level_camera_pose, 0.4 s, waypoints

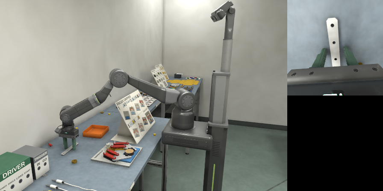R -448 631 1215, 0 100 0, -96 0 28, 46. Base. Camera 644, 0 24 97, 100 0 0
R388658554500600500404500528046 B500500500

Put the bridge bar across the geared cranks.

R388658554500600500404500528000
